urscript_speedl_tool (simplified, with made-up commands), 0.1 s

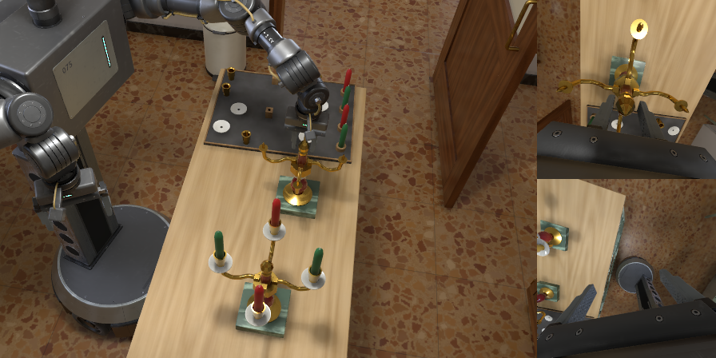R -363 960 629, 0 100 0, -94 0 -34, 110. L 138 1122 986, 0 100 0, -98 0 21, 40. Base. Camera 2200, 3 79 61, 100 -4 0

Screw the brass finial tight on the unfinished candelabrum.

right: speedl(in_tool([0.000, 0.000, 0.000, 0.00, 0.00, 0.00]), a=5)
right: rq_move(0)
left: speedl(in_tool([0.000, 0.000, 0.000, -0.01, 0.00, -2.04]), a=5)
left: rq_move(162)
set_base([0.000, 0.000, 0.00])
